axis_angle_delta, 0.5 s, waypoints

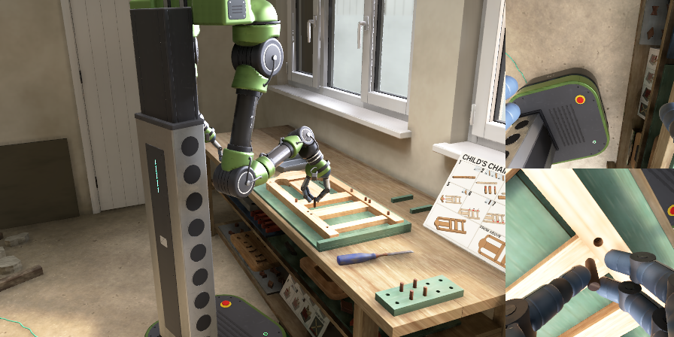R 337 -221 96, -1 9 -100, -64 77 7, 7, tips 0 -8 145, 12 20 147, -12 11 146. L 276 401 114, 0 0 -100, 94 -35 -1, 111, tips 0 65 146, 12 -63 147, -12 -63 147. Base. Camera -852 -1361 774, 59 74 -32, 78 -63 -3

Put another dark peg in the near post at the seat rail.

right position: -0.5 3.0 -1.2; rotation: 0.14 0.01 0.99 3.8; gripper: 0.0; thumb: 0.0 0.6 -0.2; index: 0.0 0.0 0.0; middle: 0.0 -0.8 -0.3
left position: 0.0 0.0 0.0; thumb: 0.0 0.0 0.0; index: 0.0 0.0 0.0; middle: 0.0 0.0 0.0
base: 0.0 0.0 0.0
